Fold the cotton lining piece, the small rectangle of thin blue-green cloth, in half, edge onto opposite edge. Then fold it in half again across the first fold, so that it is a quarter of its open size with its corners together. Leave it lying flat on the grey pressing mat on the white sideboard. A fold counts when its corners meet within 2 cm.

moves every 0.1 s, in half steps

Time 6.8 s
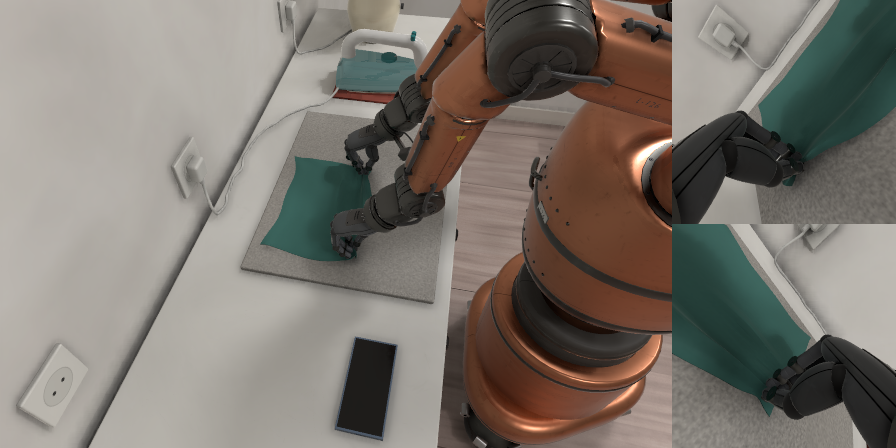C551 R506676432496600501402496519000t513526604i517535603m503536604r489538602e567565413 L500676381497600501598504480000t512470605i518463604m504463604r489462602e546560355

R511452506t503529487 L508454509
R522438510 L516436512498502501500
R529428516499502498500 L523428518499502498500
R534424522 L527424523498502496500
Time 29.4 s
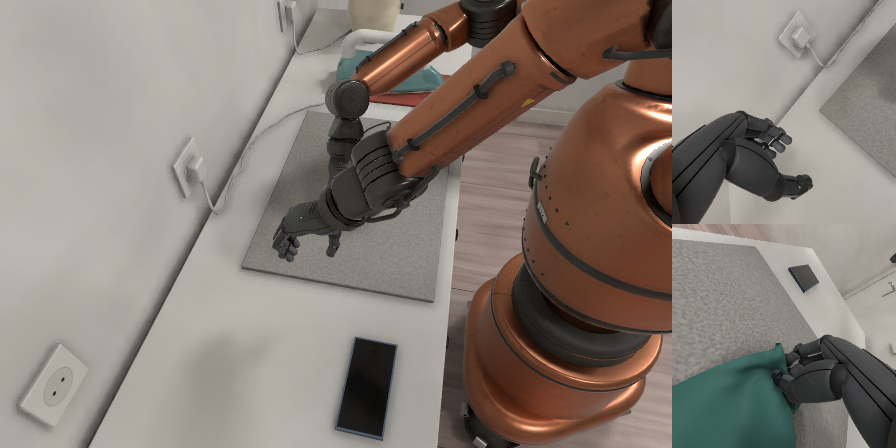C551 R500677403500600504486504401000t517545600i518559604m504547606r490550602e566605456 L486637350500600500597500477041t512488604i518434606m504435605r489434602e562536333

R504462520t500517490r500499500
R506452528
R506456534i500488497m500488494
R505466537
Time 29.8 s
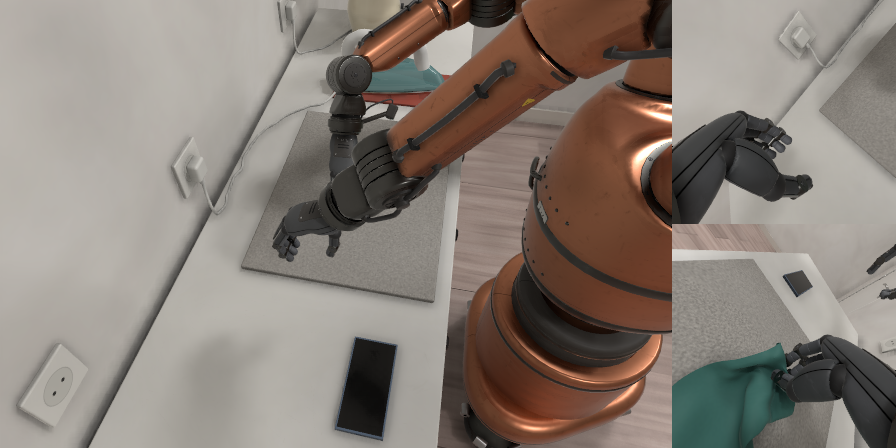C551 R501668410500600505485504401000t517546600i518560605m502545606r490549602e567599463 L486637350500600500597500477041t512488604i518434606m504435605r489434602e562536333

R504480524m501488494
Rt500516490i499487496r500499500
hold
hold
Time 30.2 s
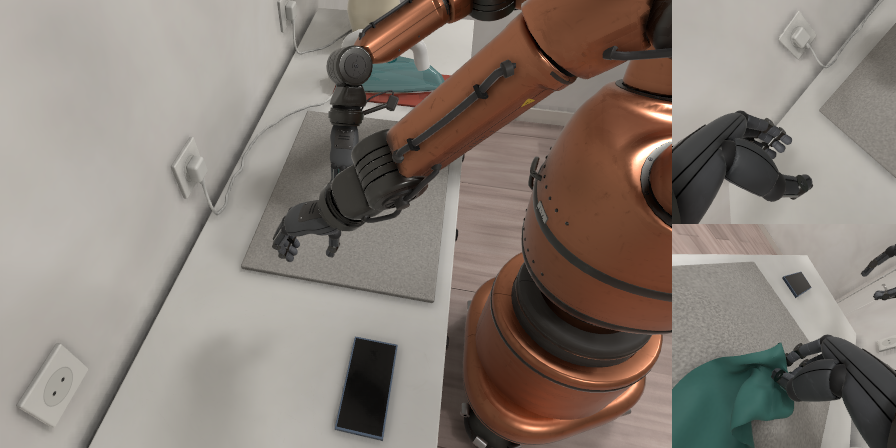C551 R501666412500600504485504401000t517547599i517561605m502542605r489548602e568597466 L486637350500600500597500477041t512488604i518434606m504435605r489434602e562536333

Rt499516490
hold
R502490510498500501500
R503478527496500500500
R505472546492500501500i500485496
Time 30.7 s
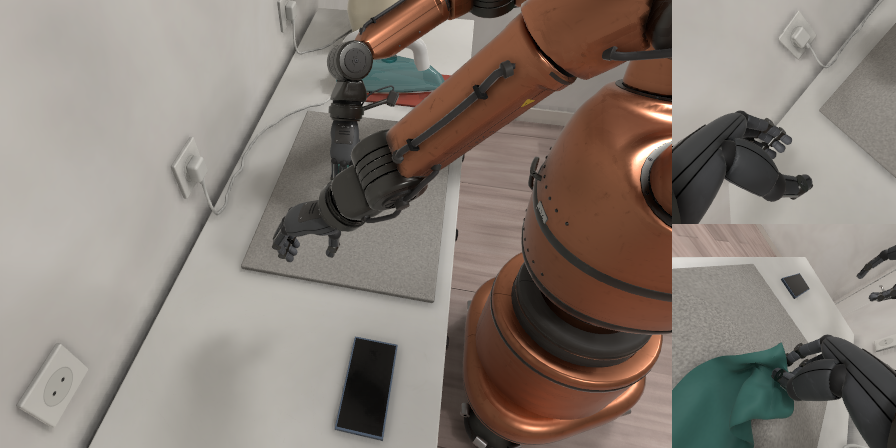C551 R502664414500600503485503401000t517548599i517561605m502542605r489548602e569596468 L486637350500600500597500477041t512488604i518434606m504435605r489434602e562536333

R509472560487500501500e526508550
R510480568481498502500
R509496570479498502500
R508512568484500503500
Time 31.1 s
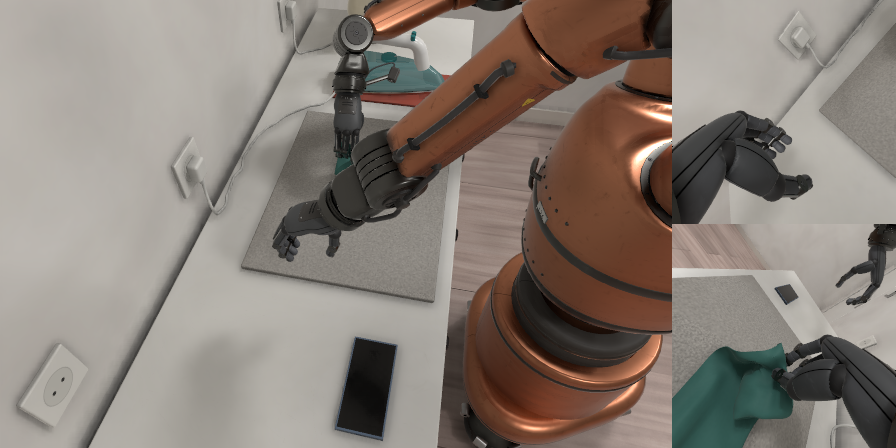C551 R503660428499600490486490401000t517548599i517561605m502542605r489548602e575600479 L486637350500600500597500477041t512488604i518434606m504435605r489434602e562536333

R509528560492500501500
R507536547496500500500
R505534533
R504524520
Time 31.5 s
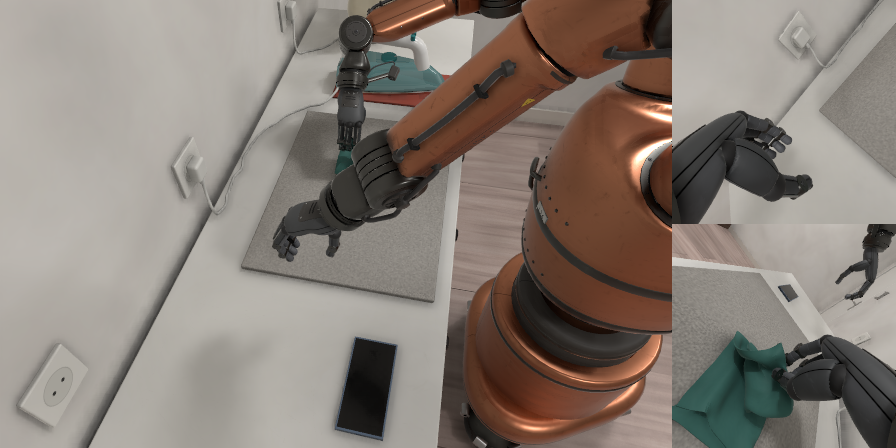C551 R505667438498599486486485402000t517548599i517561605m502542605r489548602e578605482 L486637350500600500597500477041t512488604i518434606m504435605r489434602e562536333

R501510508
hold
hold
R500496500
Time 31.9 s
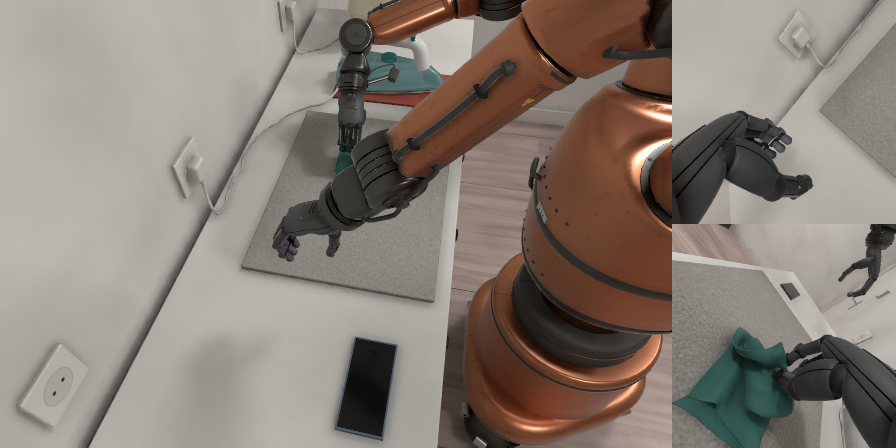C551 R505669439498599486486486402000t517548599i517561605m502542605r489548602e578606481 L486637350500600500597500477041t512488604i518434606m504435605r489434602e562536333

R500482496
R500466489
R498454481
R497450473
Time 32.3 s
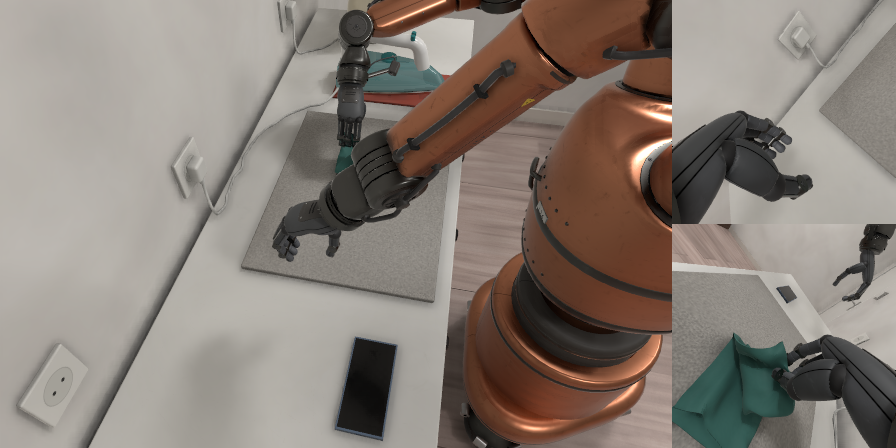C551 R505662437498599486486486402000t517548599i517561605m502542605r489548602e578602483 L486637350500600500597500477041t512488604i518434606m504435605r489434602e562536333

R495456463
R495464454
R495476448
R492486447e487498480
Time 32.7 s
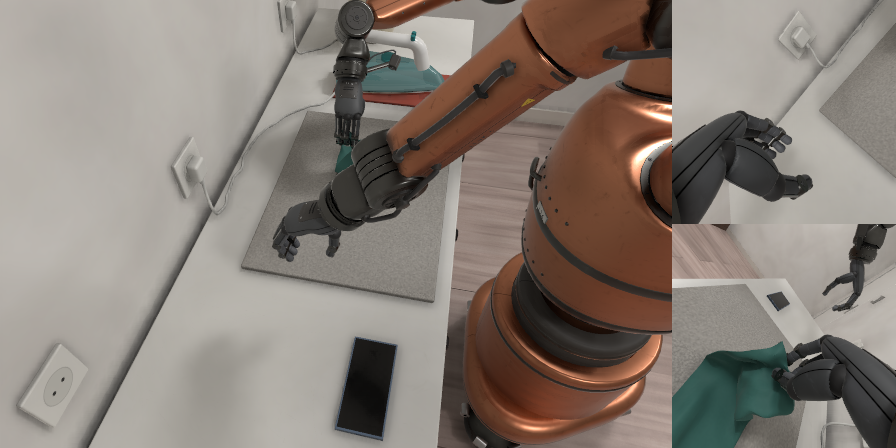C551 R503655428498599486486486402000t517548599i517561605m502542605r489548602e575597481 L486637350500600500597500477041t512488604i518434606m504435605r489434602e562536333

R493496453e486506478
R496502460
R498504479
hold
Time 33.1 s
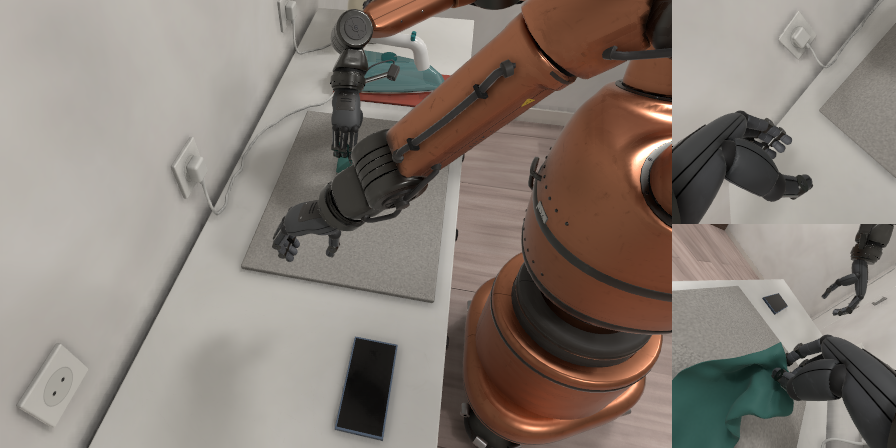C551 R502655420498599486486486402000t517548599i517561605m502542605r489548602e573598477 L486637350500600500597500477041t512488604i518434606m504435605r489434602e562536333

hold
hold
hold
R499508483502500499500
R497518464504500498500
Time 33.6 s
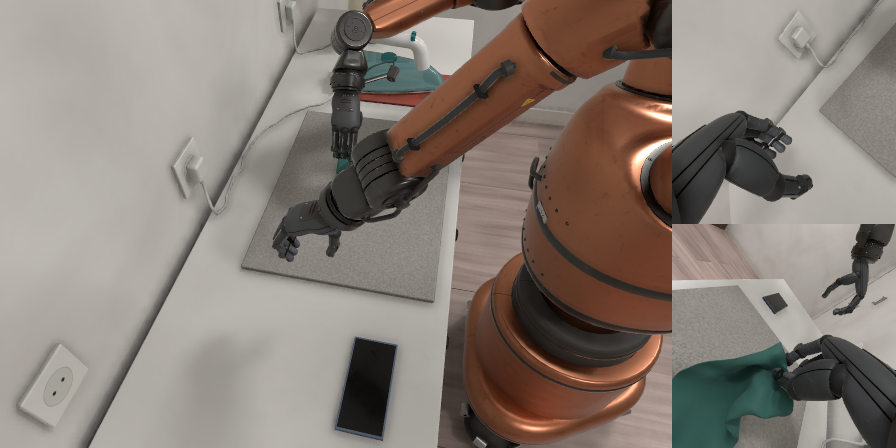C551 R502655418498599486486486402000t517548599i517561605m502542605r489548602e573598476 L486637350500600500597500477041t512488604i518434606m504435605r489434602e562536333

R494528452508500499500
R494536450511500500500
R494542450513500499500
R495544454513500499500
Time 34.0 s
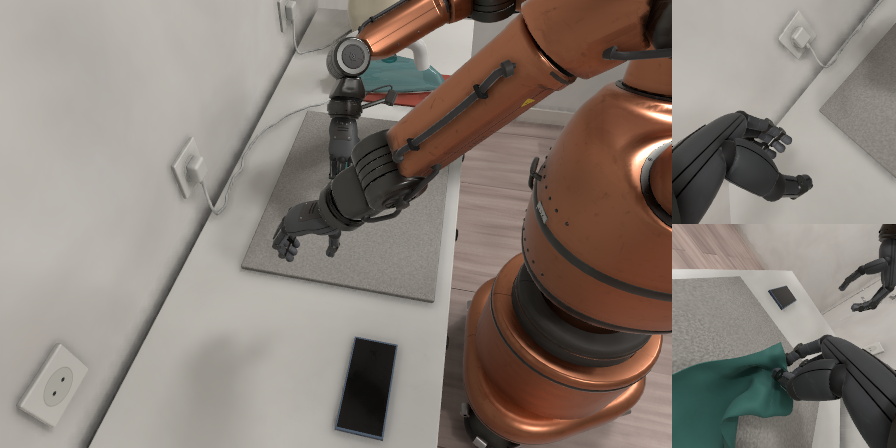C551 R501663408500600494486494401000t517548599i517561605m502542605r489548602e568600466 L486637350500600500597500477041t512488604i518434606m504435605r489434602e562536333

R496546456513500499500
R496546460511500500500
R497540469
R499532477
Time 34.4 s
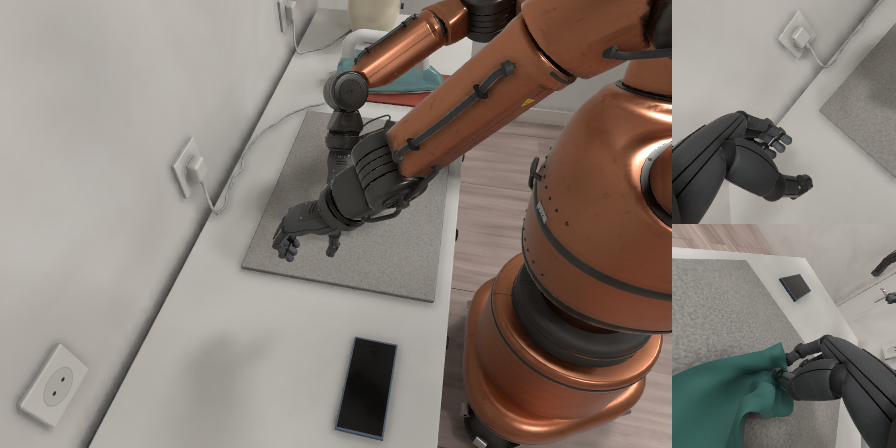C551 R500673400500600501487501401000t517548599i517561605m502542605r489548602e565603456 L486637350500600500597500477041t512488604i518434606m504435605r489434602e562536333

R499518487
hold
hold
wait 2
R501500502t499511493i500487497m502494497r500502500
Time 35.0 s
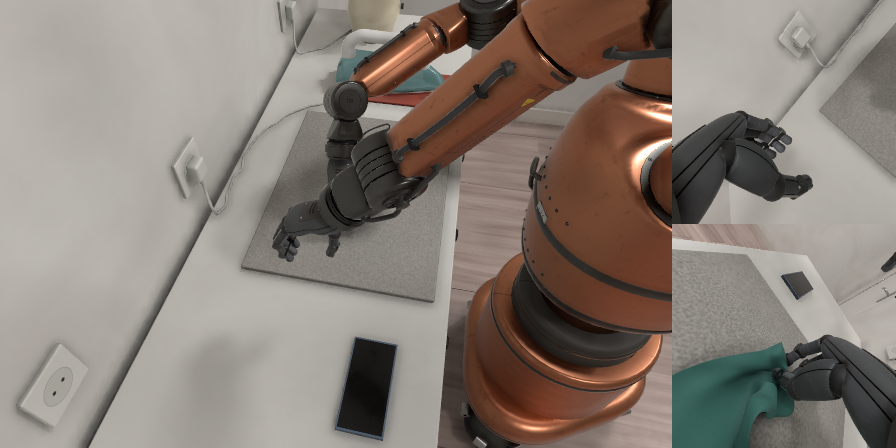C551 R500675398500600501487501401000t517548599i517561605m502542605r489548602e565605454 L486637350500600500597500477041t512488604i518434606m504435605r489434602e562536333

R500502500t497494501i500494499m501505500r500508501
R501504497t495473505i500502500m500517501r500512500
R500504496t495466505i500505501m500521501r500515500
R499502492t495466503i500507501m501519500r500511500
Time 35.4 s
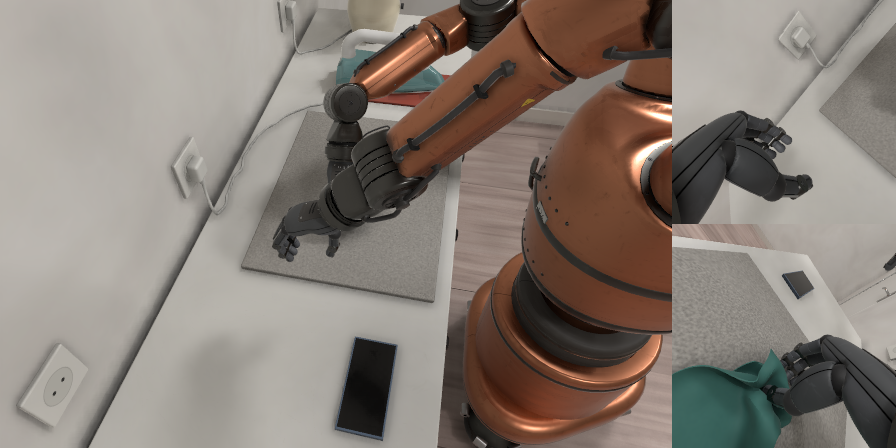C551 R499676398500600501486501401027t513522604i517564605m503560606r489562602e565605453 L486637350500600500597500477041t512488604i518434606m504435605r489434602e562536333

R497500488t498483500i500504500
R496500486t500495500i500501500m500504500
R496498486
R495498485
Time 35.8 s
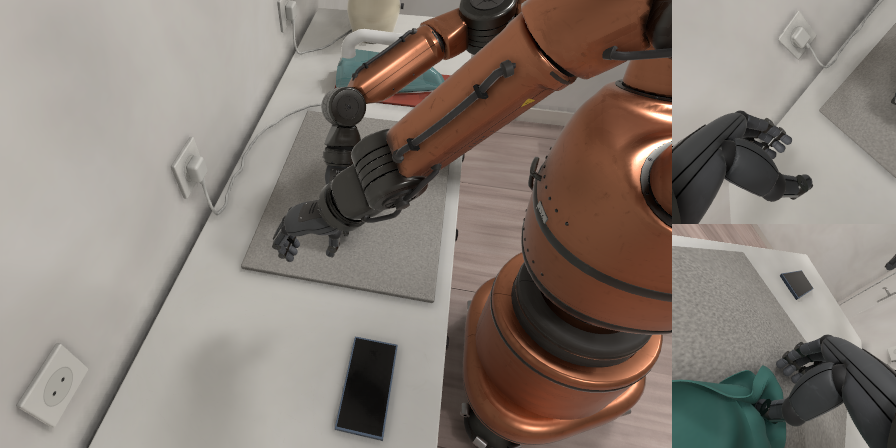C551 R498676395500600501486501401042t513512604i517566606m503566605r489566602e564606450 L486637350500600500597500477041t512488604i518434606m504435605r489434602e562536333

R495500483t500501500
R494500481
R495500478
R493498475
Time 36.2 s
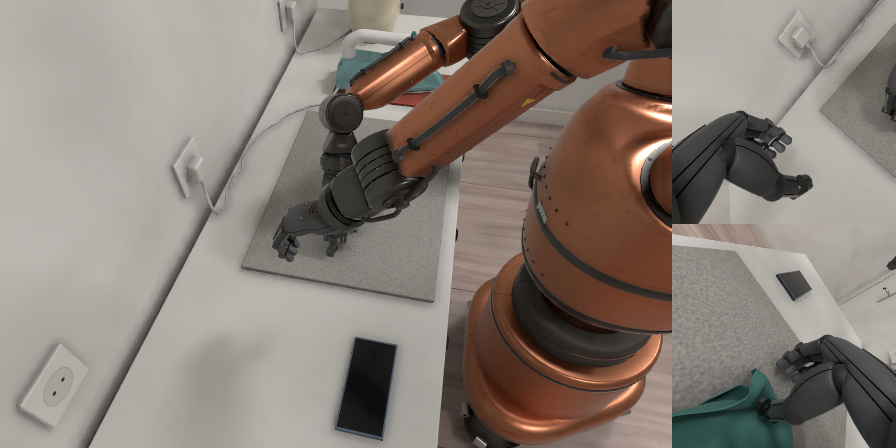C551 R497676390500600501486501401041t513512604i517566606m503566605r489566602e564606445 L486637350500600500597500477041t512488604i518434606m504435605r489434602e562536333

R491498475
R491500475
R491500475
R493500475
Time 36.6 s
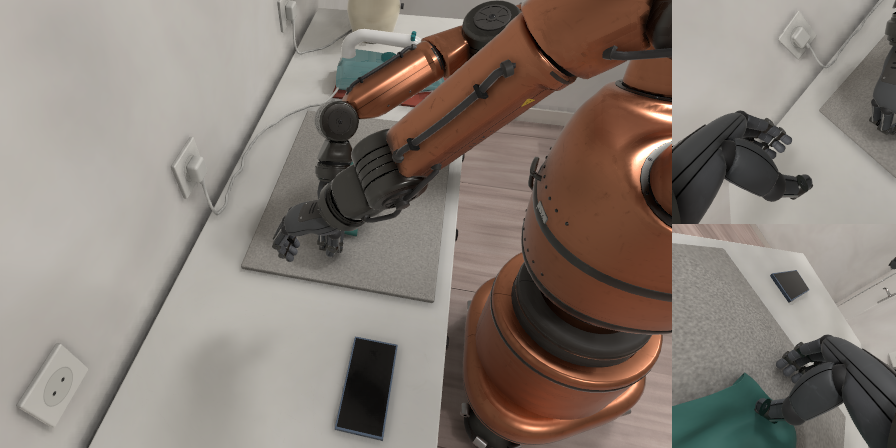C551 R495676385500600501486501401041t513512604i517566606m503566605r489566602e563607436 L486637350500600500597500477041t512488604i518434606m504435605r489434602e562536333

R494500476
R494500476
R496498476
R496488480e507502440
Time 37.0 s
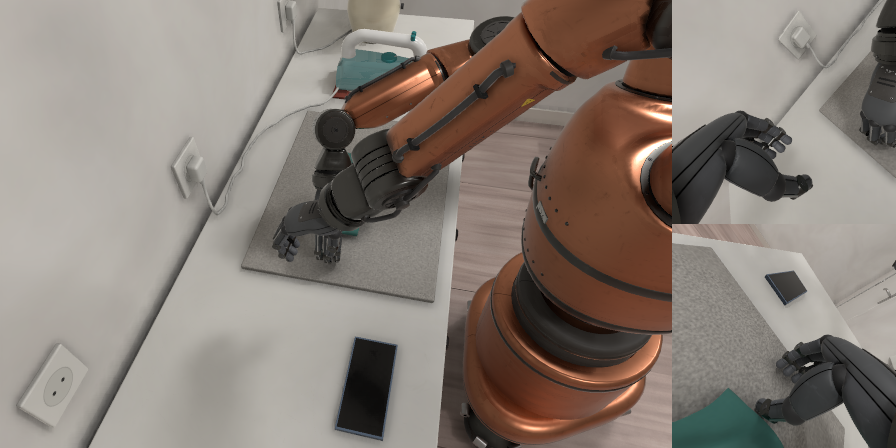C551 R494676380500600501487501401041t513512604i517566606m503566605r489566602e564608425 L486637350500600500597500477041t512488604i518434606m504435605r489434602e562536333

R496476486e502494460
R498468496e489478529
R500464509e482470573
R505468526
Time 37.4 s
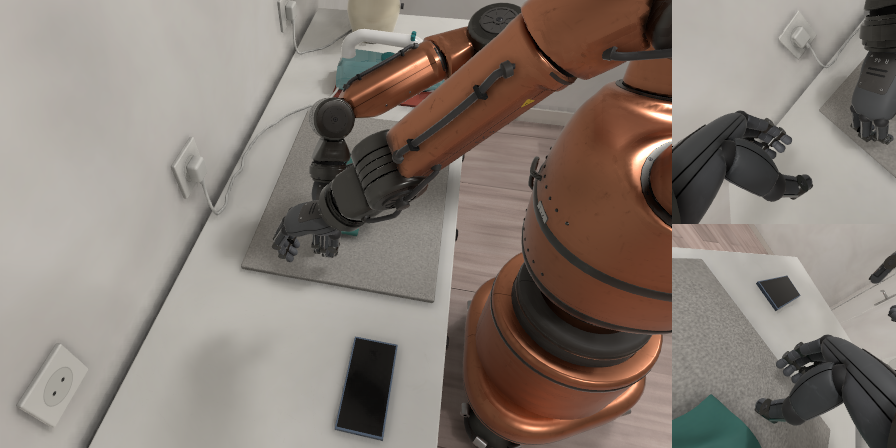C551 R493669380500600501487501401041t513512604i517566606m503566605r489566602e563604428 L486637350500600500597500476041t512488604i518434606m504435605r489434602e562536333

R508468538
R505476537
R504490520
R502498504
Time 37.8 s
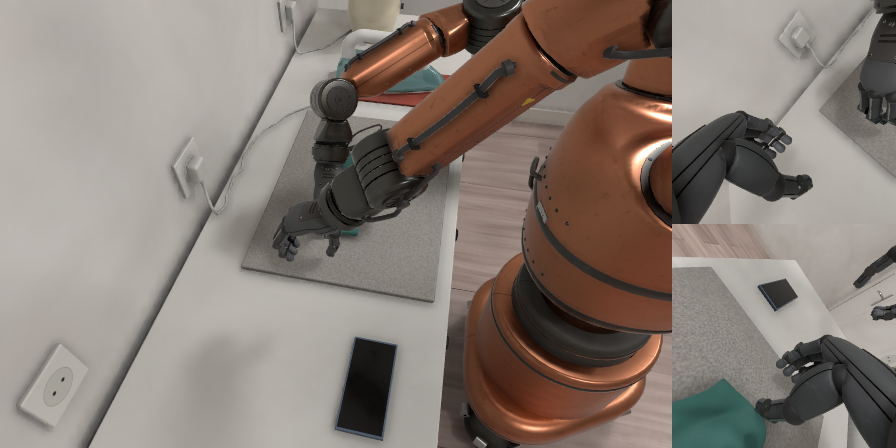C551 R494665386500600501486501401041t513512604i517566606m503566605r489566602e562600440 L486637350500600500597500477041t512488604i518434606m504435605r489434602e562536333

hold
hold
R507496525 L512500497
R513494551502500499500 L524500494
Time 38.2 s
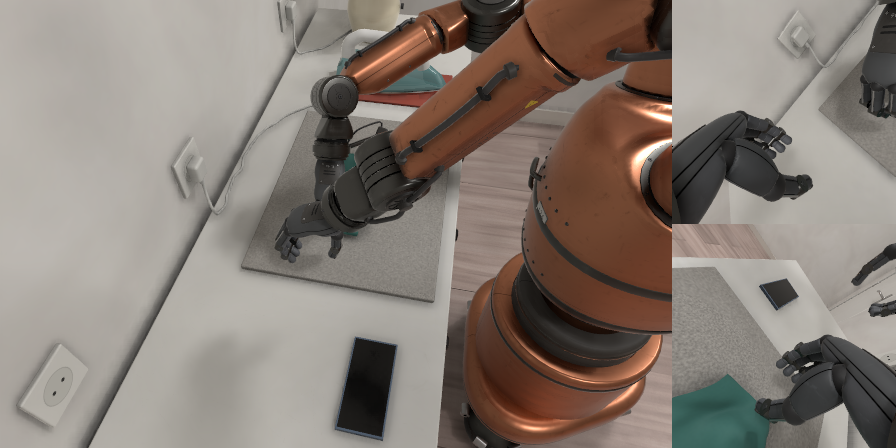C551 R495665389500600501486501401041t513512604i517566606m503566605r489566602e562600442 L487638350500600500597500477041t512488604i518434606m504435605r489434602e562536332

R519494573502502499500 L531500491
R521496583502504499500 L533500490
R521500589502504499500 L536502488
R523500588502504499500 L534502487
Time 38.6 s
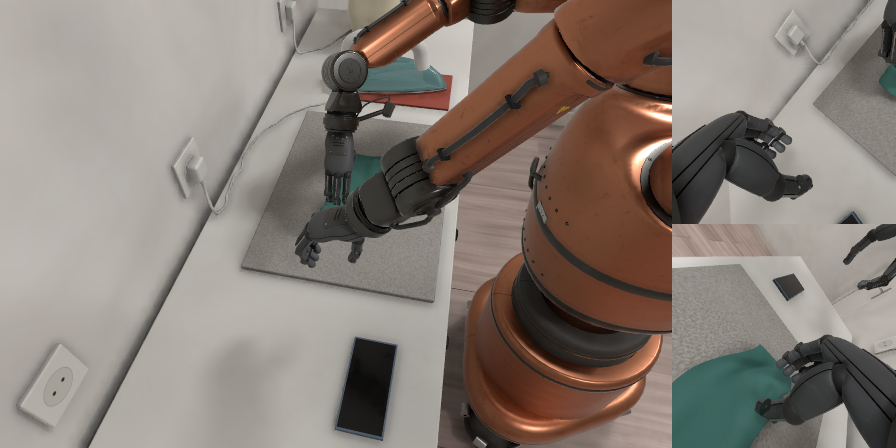C551 R500665407501600503484503401041t513512604i517566606m503566605r489566602e565596460 L495638347500600500597500477041t512488604i518434606m504435605r489434602e566534328

R522502586504504498500e531494571 L534504487
R522504586504504498500 L535502489
R523508588504506498500 L536502488
R521510589504506498500 L538502488
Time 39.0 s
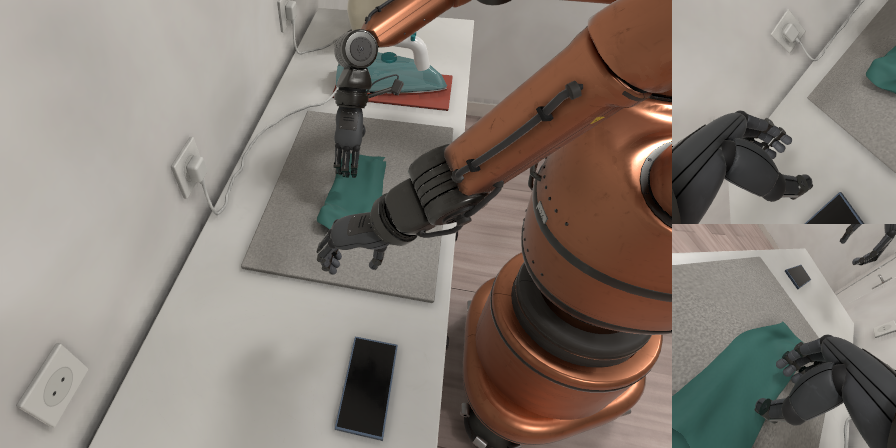C551 R505666427501600505480505402041t513512604i517566606m503566605r489566602e572594475 L502639345500600500597500477041t512488604i518434606m504435605r489434602e570532323

R522514584502504499500 L540504487
R521516578502504499500 L539504485
R516520563 L538502488
R511518545502502499500 L533502490
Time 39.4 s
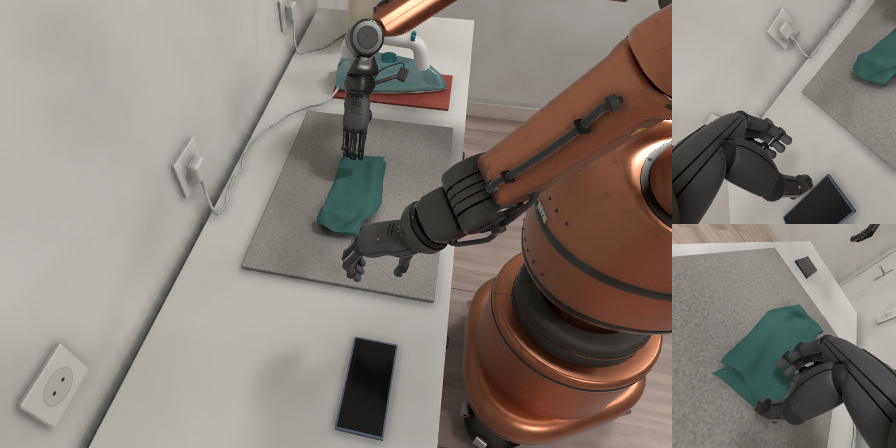C551 R509670442502600506477506403041t513512604i517566606m503566605r489566602e578595484 L511640342500600500597500477041t512488604i518434606m504435605r489434602e574530319

R506510524 L516502493
R501502508 L505500498
hold
hold
R502500499
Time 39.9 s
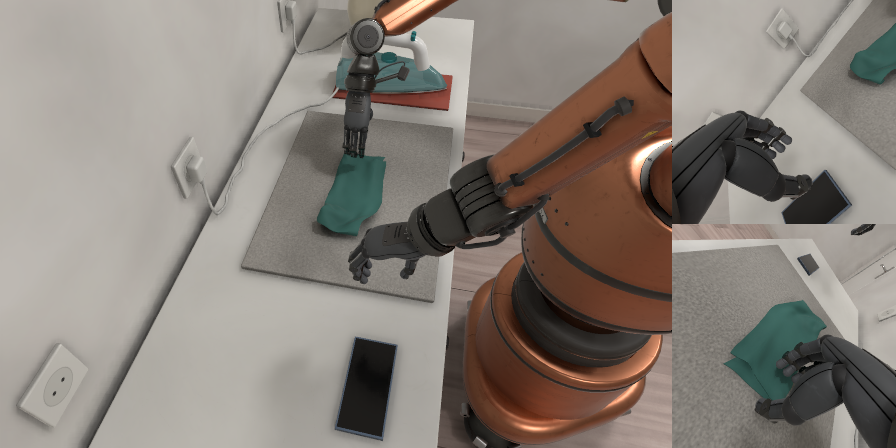C551 R509671444502600507477507403041t513512604i517566606m503566605r489566602e579596485 L512640342500600500597500477041t512488604i518434606m504435605r489434602e575530318

hold
R500504500
R501510502
R501514502
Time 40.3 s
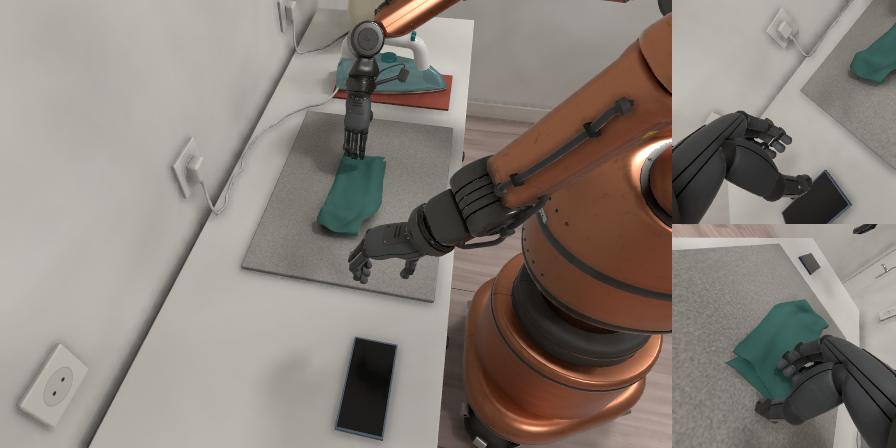C551 R509672444502600507477507403041t513512604i517566606m503566605r489566602e579596485 L512640342500600500597500477041t512488604i518434606m504435605r489434602e575530318

R501514502
R501510502
R501506502
hold
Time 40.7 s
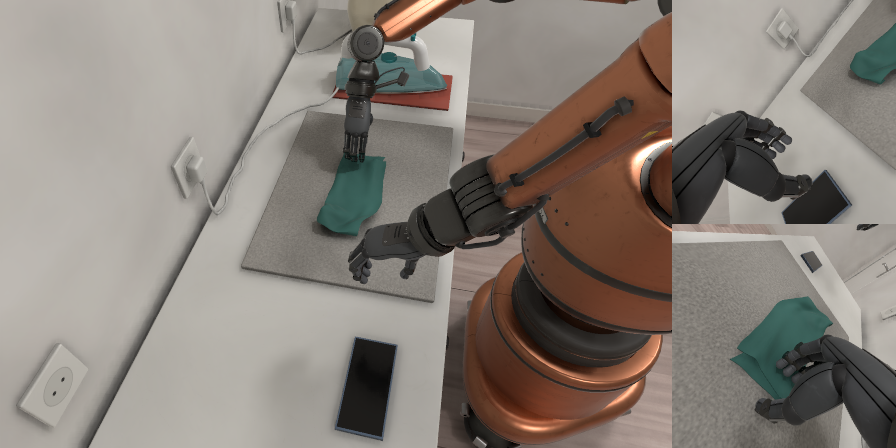C551 R509675445502600507477507403041t513512604i517566606m503566605r489566602e579598485 L512640342500600500597500477041t512488604i518434606m504435605r489434602e575530318

hold
R500500500
R500502500
R501502502
R498502505
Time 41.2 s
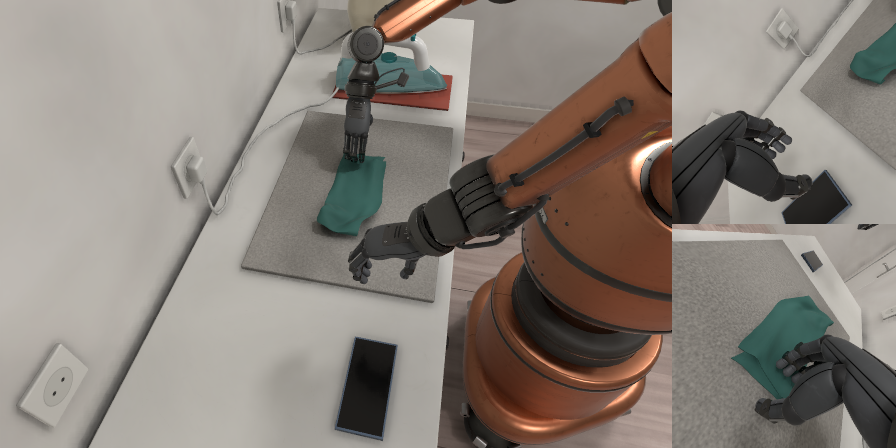C551 R509675445502600507477507403041t513512604i517566606m503566605r489566602e579598484 L512640342500600500597500477041t512488604i518434606m504435605r489434602e575530318

R498500512
R497500519
R497502523
R496502521
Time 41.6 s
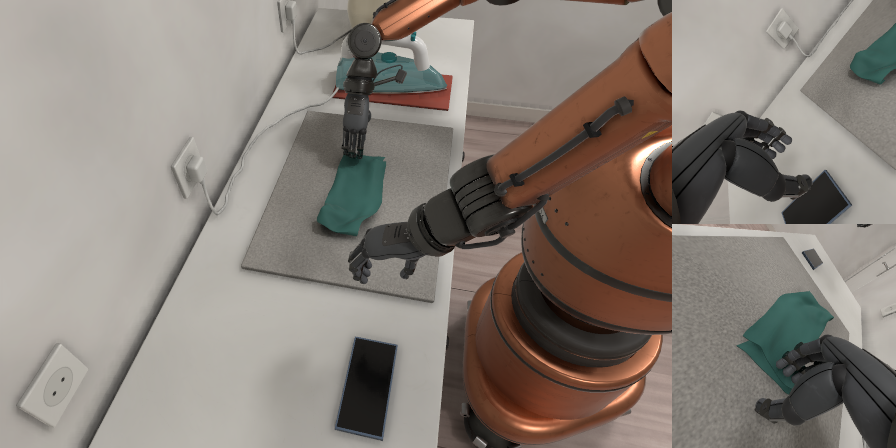C551 R508676449502600507477507403041t513512604i517566606m503566605r489566602e579599485 L512640342500600500597500477041t512488604i518434606m504435605r489434602e575530318

R495500519
R496500517
R498502512
hold
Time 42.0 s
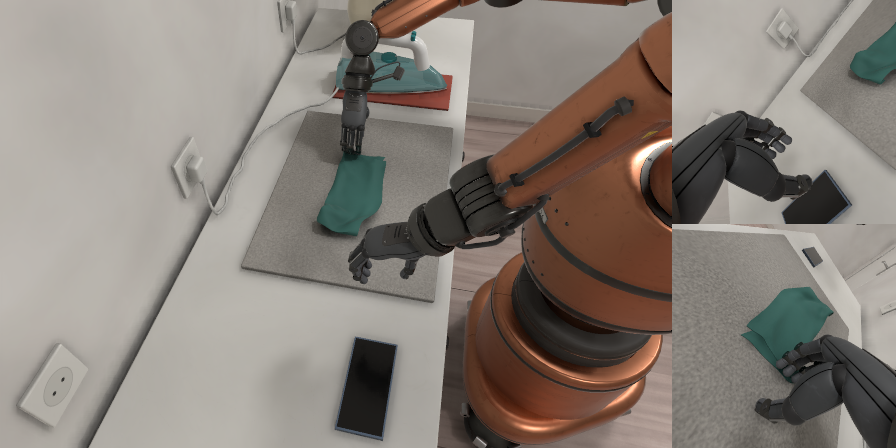C551 R508676452502600507477507403041t513512604i517566606m503566605r489566602e579600484 L512640342500600500597500477041t512488604i518434606m504435605r489434602e575530318

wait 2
R500498500
R500494496
R502492488
R502494475
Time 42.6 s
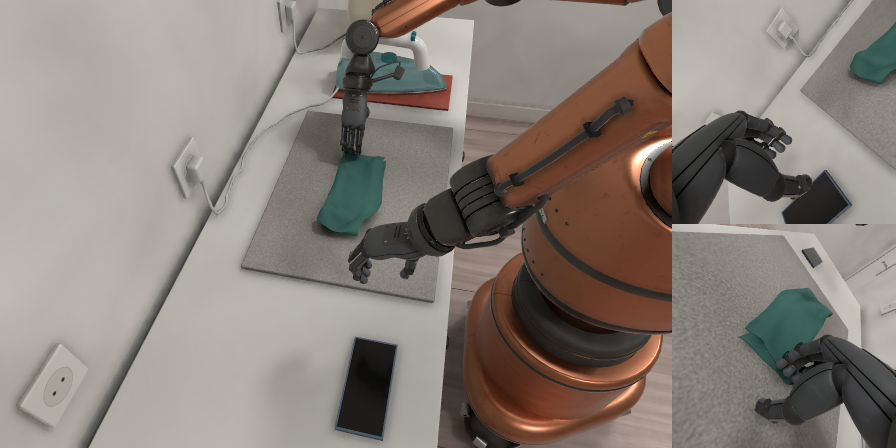C551 R508675451502600507477507403041t513512604i517566606m503566605r489566602e579599484 L512640342500600500597500477041t512488604i518434606m504435605r489434602e575530318

R502498464
R502502464
R503506472
R503506486
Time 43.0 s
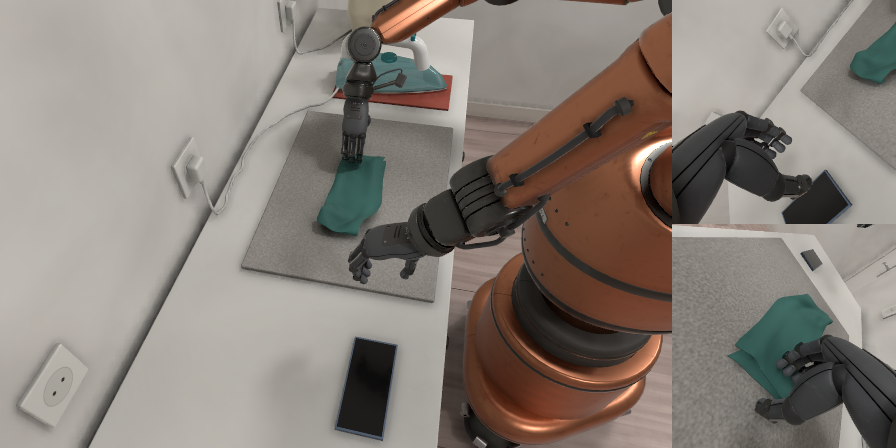C551 R508675445502600507477507403041t513512604i517566606m503566605r489566602e578599483 L512640342500600500597500477041t512488604i518434606m504435605r489434602e575530318

R500504496
R499502498
hold
R500502500
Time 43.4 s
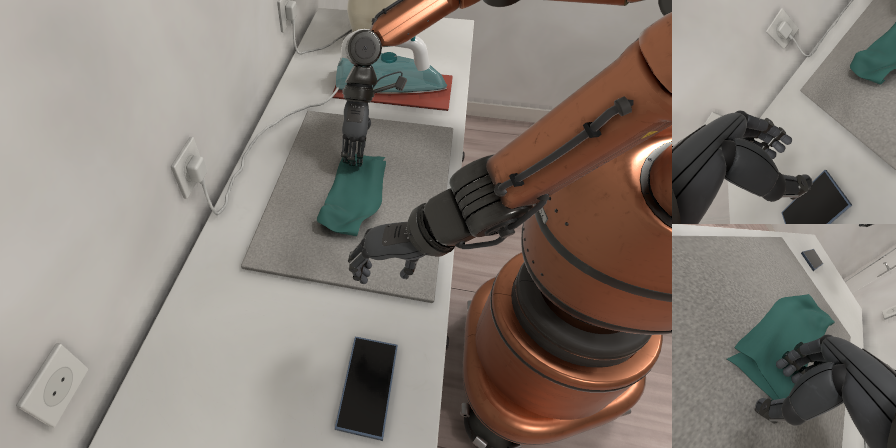C551 R508676444502600507477507403041t513512604i517566606m503566605r489566602e577599483 L512640342500600500597500477041t512488604i518434606m504435605r489434602e575530318

hold
hold
R501500502
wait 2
R502500499
R502502499
R500502500
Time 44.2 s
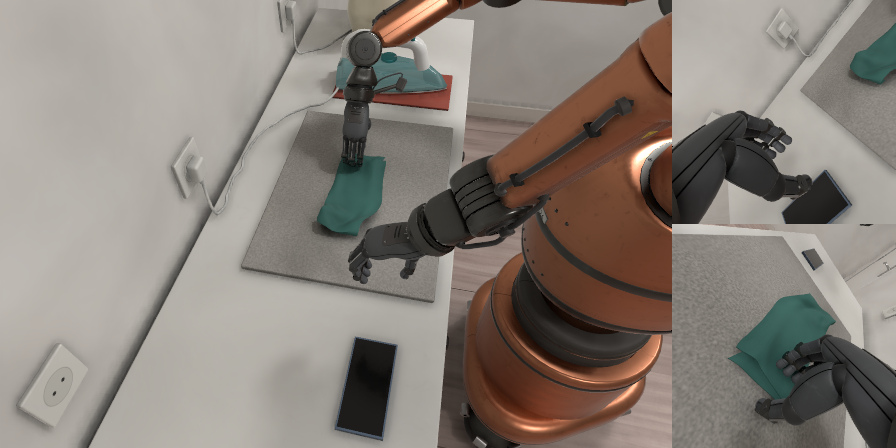C551 R508677444502600507477507403041t513512604i517566606m503566605r489566602e577599483 L512640342500600500597500477041t512488604i518434606m504435605r489434602e575530318

R500504500
hold
R500502500 L500500500
hold
R500500504i500500499
R500500509
R497502514
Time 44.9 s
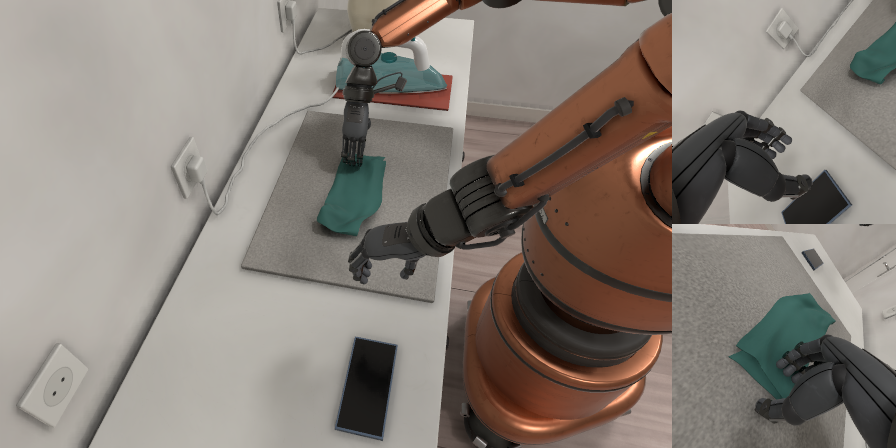C551 R508677444502600507477507403041t513512604i517566605m503566605r489566602e577600483 L512640342500600500597500477041t512488604i518434606m504435605r489434602e575530318

R497502519
R496500521i500500501
R497500523m500499500
R496502521
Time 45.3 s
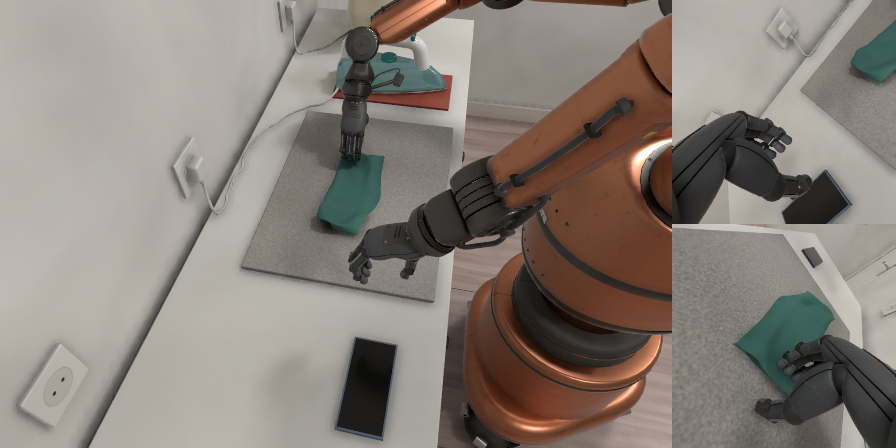C551 R507677449502600507477507403041t513512604i517566605m503567605r489566602e578600483 L512640342500600500597500477041t512488604i518434606m504435605r489434602e575530318

R497502519m500498500
R499502513
R499502507r500500499
hold
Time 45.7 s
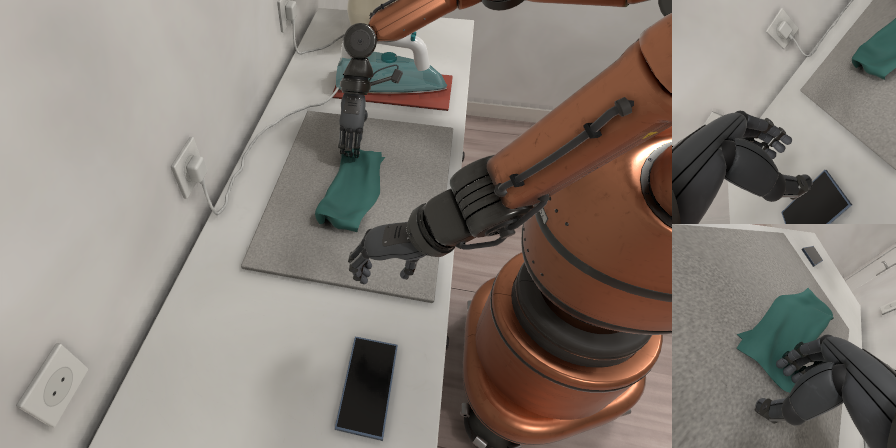C551 R507677451502600506477507403041t513512604i517567606m503566605r489566602e578601483 L512640342500600500597500477041t512488604i518434606m504435605r489434602e575530318

hold
Ri500499499
R502502499r500500501
R504502494
R506502489
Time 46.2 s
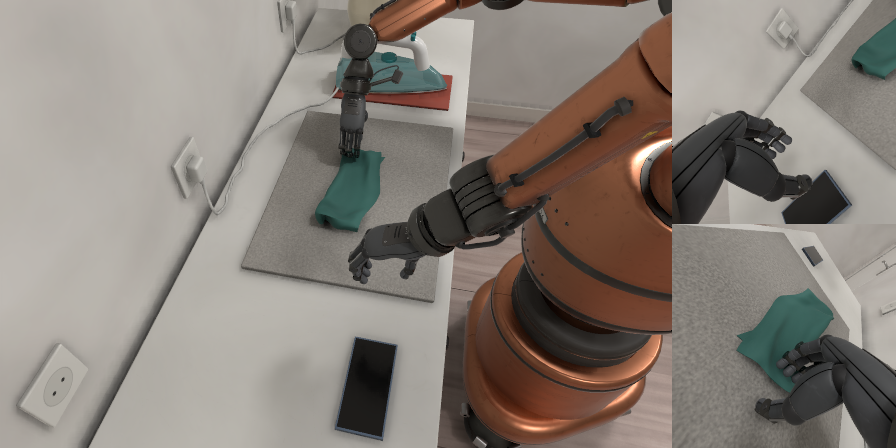C551 R507677451502600507477507403040t513512604i517565605m503565605r489565602e578601483 L512640342500600500597500477041t512488604i518434606m504435605r489434602e575530318

R509500485r500501500
R507500486i501500501
R504502494i500500501
Rm500501500
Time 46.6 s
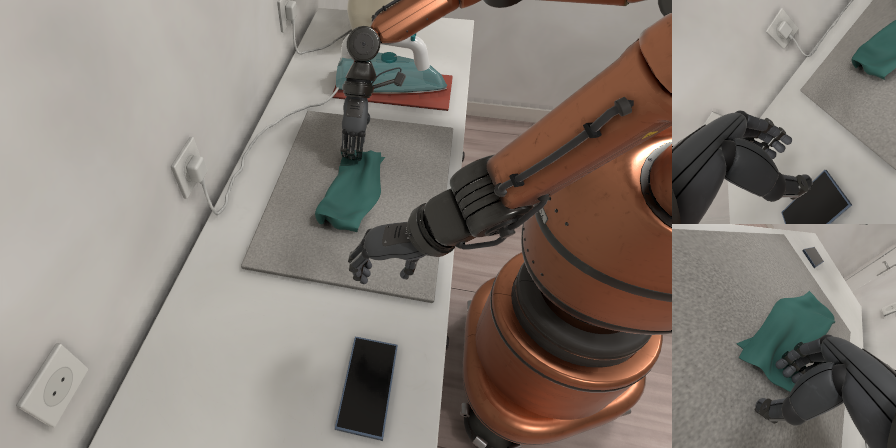C551 R508677449502600507477507403040t513512604i517565605m503565605r489566602e578600484 L512640342500600500597500477041t512488604i518434606m504435605r489434602e575530318

Ri500501500r500501500
Rm500502500
R501494497r500501500
R505480491496500502500i500502500
R510472483491500504500i500501500
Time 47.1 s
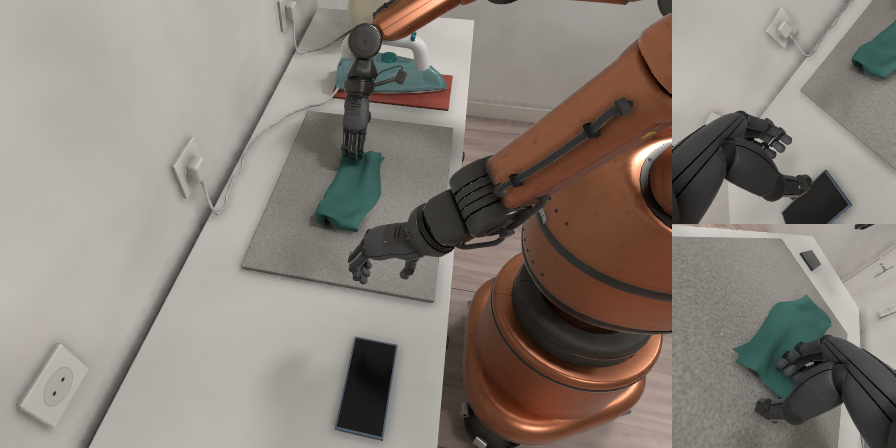C551 R509675447501600505477505403041t513512604i518566605m503566605r489567602e579599485 L512640342500600500597500477041t512488604i518434606m504435605r489434602e575530318

R517474469486500504500
R520486461485500505500r500499500
R521504458486500504500
R517520464490500502500
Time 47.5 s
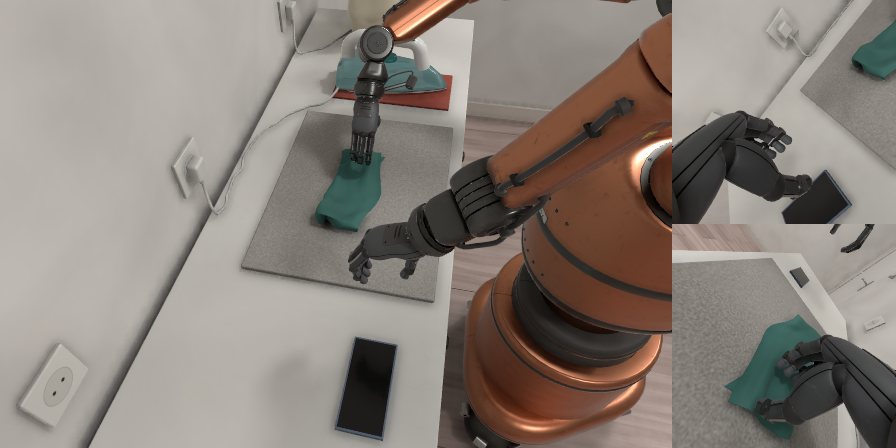C551 R513673439499600495477494403041t513512604i518566605m503566605r489566602e582599489 L512640342500600500597500477041t512488604i518434606m504435605r489434602e575530318

R512526477
R506522489
R503512497
hold
R500502500
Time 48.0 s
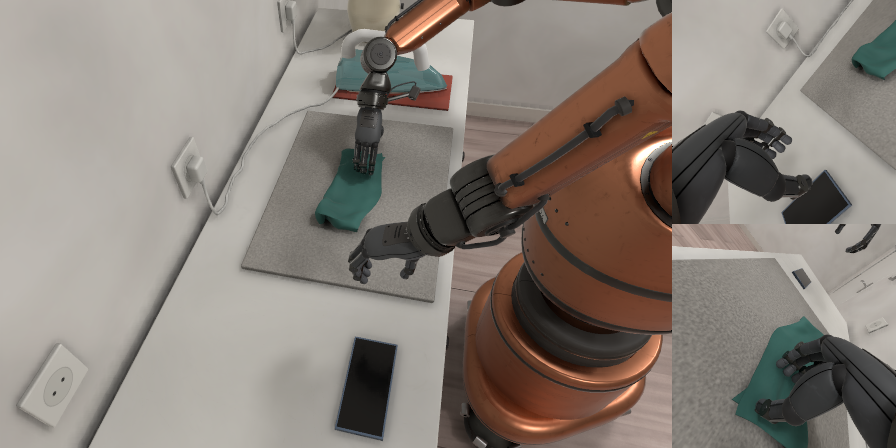C551 R514677436498600494477493403041t512512604i518566605m503566605r489566602e582602488 L512640342500600500597500477041t512488604i518434606m504435605r489434602e575530318

hold
R502502499t500501500
R505502496
R508502494
R508502494
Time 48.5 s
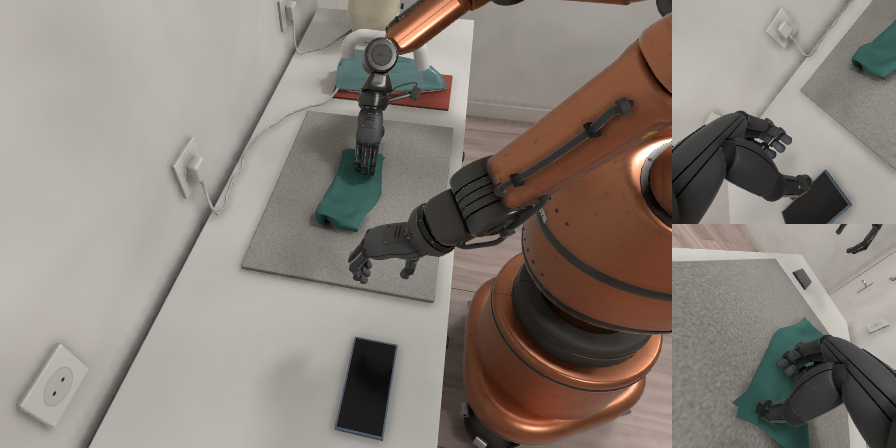C551 R515677436498600494477493403042t511512604i518566605m503566605r489566602e582601488 L512640342500600500597500477041t512488604i518434606m504435605r489434602e575530318

R508500494
Rt503502500
R501492497t503502501
R497474493
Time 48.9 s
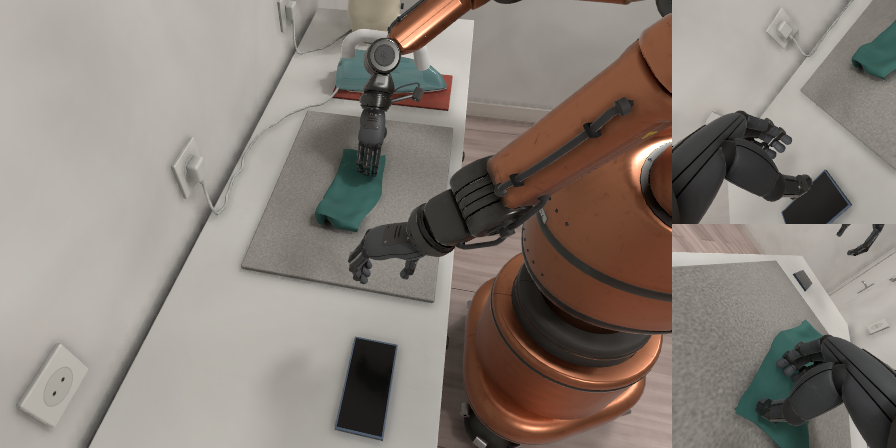C551 R515676435498600494477493403041t513513604i518566605m503566605r489566602e583600489 L512640342500600500597500477041t512488604i518434606m504435605r489434602e575530318

R489460479502500499500
R479454457505500498500t499499500
R469458435506500499500
R460466419508498499500
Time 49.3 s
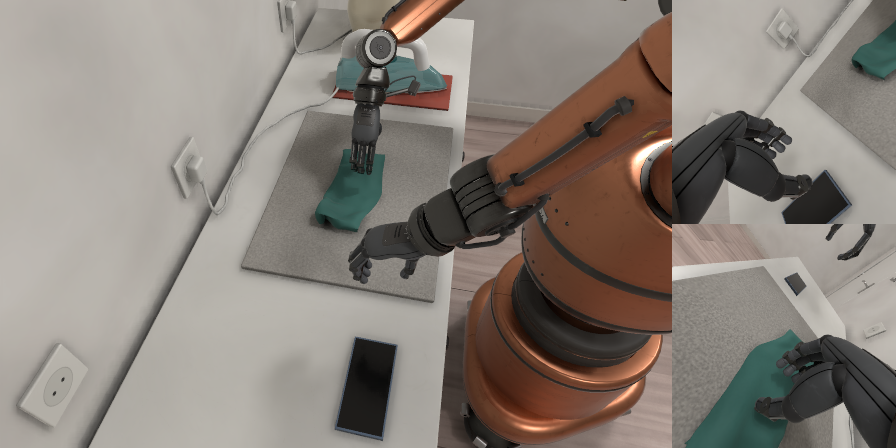C551 R511668426499600497477496403041t513513605i518566605m503566605r489566602e577593484 L512640342500600500597500477041t512488604i518434606m504435605r489434602e575530318

R457478412507498497500e449494422
R458490409505500498500
R460498408504502500500
R464506413504500500500
